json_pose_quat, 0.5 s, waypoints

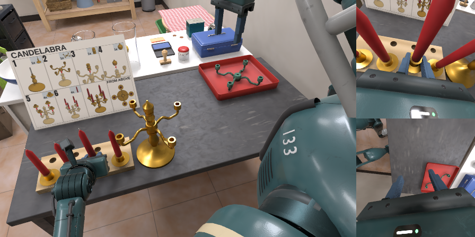R 441 -245 352, 0 0 -100, 99 -12 0, 65. L 568 210 75, 70 -42 -58, -52 -86 0, 27. Base. Camera 91 284 635, 52 -48 -71, -70 -72 -3
{"right": {"position": [0.441, -0.245, 0.352], "rotation": [0.000, 0.750, 0.662, -0.002], "gripper": 0.065}, "left": {"position": [0.568, 0.210, 0.075], "rotation": [0.123, 0.855, -0.239, 0.444], "gripper": 0.027}, "base": [0.000, 0.000, 0.000]}

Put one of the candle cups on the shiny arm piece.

{"left": {"position": [0.526, 0.222, 0.189], "rotation": [0.133, 0.849, -0.251, 0.445], "gripper": 0.000}}
